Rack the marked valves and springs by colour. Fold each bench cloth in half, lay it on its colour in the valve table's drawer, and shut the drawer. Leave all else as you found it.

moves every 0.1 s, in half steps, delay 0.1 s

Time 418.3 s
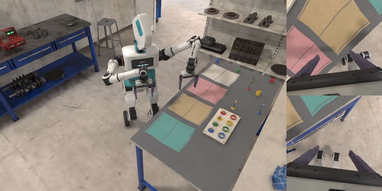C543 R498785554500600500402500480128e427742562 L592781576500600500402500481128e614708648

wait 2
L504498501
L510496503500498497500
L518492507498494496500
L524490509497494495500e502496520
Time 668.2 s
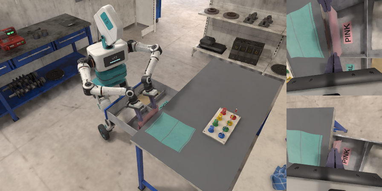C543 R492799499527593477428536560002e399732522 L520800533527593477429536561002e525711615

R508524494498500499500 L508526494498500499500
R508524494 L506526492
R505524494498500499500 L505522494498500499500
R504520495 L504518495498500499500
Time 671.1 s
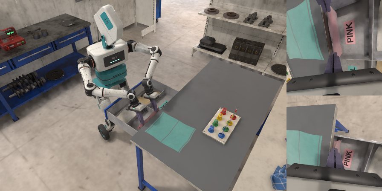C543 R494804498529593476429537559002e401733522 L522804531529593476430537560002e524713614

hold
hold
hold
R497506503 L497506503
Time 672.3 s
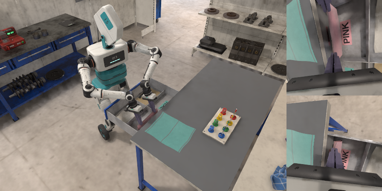C543 R490811502529593476429537559002e396736521 L518811535529593476430538560002e524715613

R484516513502500501500 L483516514
R481518513 L482518516502500501500
R480520515502500501500 L482518516
R480522515502500501500 L480520517502500501500
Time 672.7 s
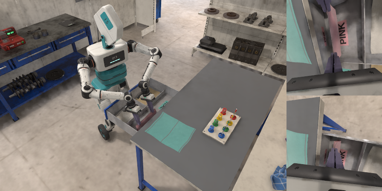C543 R486815505528593477429536560002e393738521 L514814538528593476429537560002e525716613

R480522515 L482522519502500501500
R480522517500500503500 L483524517503500503500e498504499
R480524517502500504500 L483524517e497502497
R480526515 L482524516502498501500
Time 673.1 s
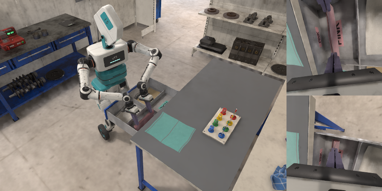C543 R482819508527594477428535560002e391740520 L510819541527594477429535561002e524717613

R480526512503502503500 L482526516502498501500
R481526513 L482526516503500503500
R483526514502500504500 L483526517503500503500
R481526513502500504500 L483526517503500503500
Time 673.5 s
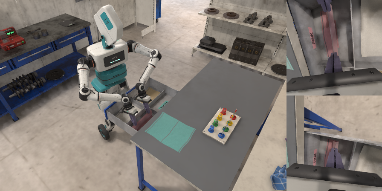C543 R477825512525595479428532561002e388743520 L506825545525594479428533561002e524721612

R481526513503500503500 L484528516505500504500
R481526513503500503500 L484528516505500504500
R483526512503500505500 L484526513503500503500
R485526508 L487526513503500503500
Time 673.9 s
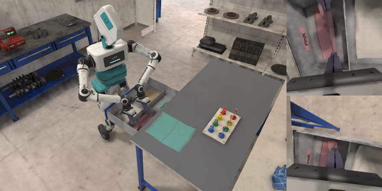C543 R474831515522596482427529562002e387745521 L502831548522596481427529562002e523724611

R487524510502500504500 L488524511503500503500
R487522510502500504500 L488522511503500503500
R488522511502500504500 L488522511503500503500e495508496
R490520509503500503500 L490520509502500504500
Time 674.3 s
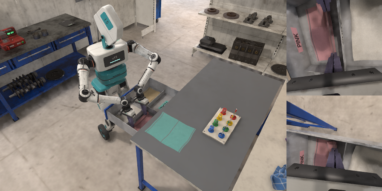C543 R471836517520597483426526562002e387747521 L499837551520597483427526563002e522728611

R491516505503500503500 L492516506503500503500
R495510503 L496508505502500501500
hold
hold
